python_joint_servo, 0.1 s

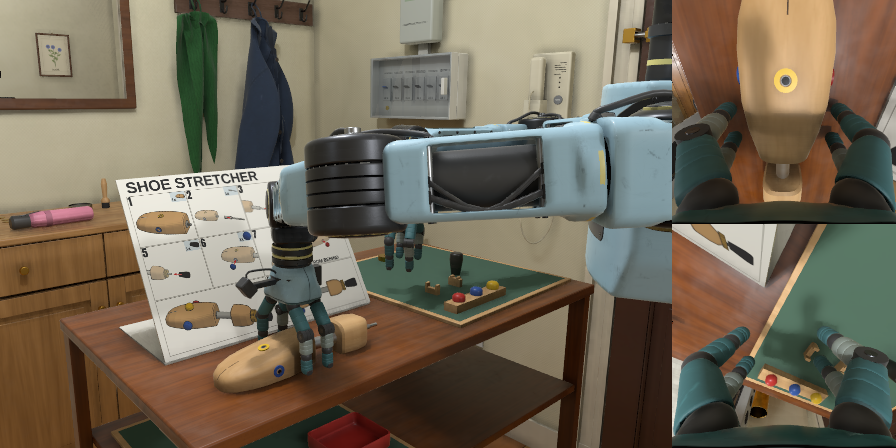R joints 78 65 -81 113 -95 90 -46, 421 -268 91, 1 1 -100, 6 -100 -1, 69, tips 19 -43 131, 19 42 131, -19 43 131, -19 -43 131. L joints 85 18 -101 76 -91 78 29, 504 57 24, 0 1 -100, 87 -49 0, 98, tips 18 57 131, 19 -57 131, -19 -58 131, -19 57 131. Torso joints 722. Base. Camera 146 790 387, 36 -91 -21, -93 -37 0
right.servo_j([1.360, 1.137, -1.411, 1.973, -1.655, 1.575, -0.797])
right.gripper.move(0.069)
right.move_thumb(0.019, -0.043, 0.131)
right.move_index(0.019, 0.042, 0.131)
right.move_middle(-0.019, 0.043, 0.131)
right.move_ring(-0.019, -0.043, 0.131)
left.servo_j([1.490, 0.314, -1.756, 1.322, -1.586, 1.361, 0.506])
left.gripper.move(0.098)
left.move_thumb(0.018, 0.057, 0.131)
left.move_index(0.019, -0.057, 0.131)
left.move_middle(-0.019, -0.058, 0.131)
left.move_ring(-0.019, 0.057, 0.131)
torso.move(0.722)
base.move(0.000, 0.000, 0.000)

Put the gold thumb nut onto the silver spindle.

right.servo_j([1.341, 1.259, -1.390, 1.830, -1.642, 1.560, -0.633])
right.gripper.move(0.070)
right.move_index(0.019, 0.043, 0.131)
left.servo_j([1.489, 0.273, -1.750, 1.336, -1.587, 1.362, 0.552])
left.gripper.move(0.097)
left.move_ring(-0.019, 0.058, 0.131)
